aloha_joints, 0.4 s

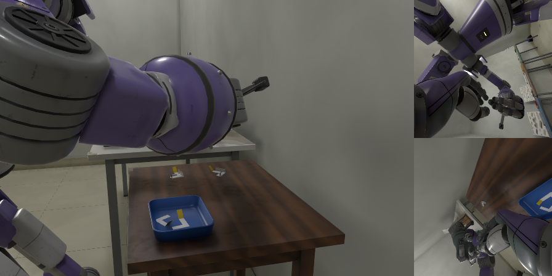R joints 60 59 -58 115 130 -38 87, 403 -28 244, -9 93 34, 21 35 -91, 0, tips 15 39 124, 24 54 125, 6 51 125, -10 40 66. L joints 50 25 -25 87 137 -91 -148, 412 14 256, 15 -99 -2, 88 15 -44, 13, tips 15 -34 124, 24 -63 126, 7 -60 125, -10 -41 66. Torso joints 425. Base. Camera 256 -712 331, 21 95 -23, 98 -22 0
[0.880, 0.438, -0.442, 1.517, 2.391, -1.589, -2.588, 0.13, 0.015, -0.034, 0.124, 0.024, -0.063, 0.126, 0.007, -0.060, 0.125, -0.010, -0.041, 0.066, 1.051, 1.031, -1.020, 2.002, 2.278, -0.657, 1.518, 0.00, 0.015, 0.039, 0.124, 0.024, 0.054, 0.125, 0.006, 0.051, 0.125, -0.010, 0.040, 0.066, 0.425, 0.000, 0.000, 0.000]

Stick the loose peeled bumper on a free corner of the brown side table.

[0.869, 0.455, -0.426, 1.521, 2.404, -1.607, -2.587, 0.12, 0.015, -0.034, 0.124, 0.024, -0.060, 0.125, 0.007, -0.060, 0.125, -0.010, -0.041, 0.065, 1.051, 1.031, -1.020, 2.002, 2.277, -0.657, 1.518, 0.00, 0.016, 0.056, 0.118, 0.022, 0.046, 0.122, 0.006, 0.044, 0.121, -0.010, 0.040, 0.063, 0.425, 0.000, 0.000, 0.000]
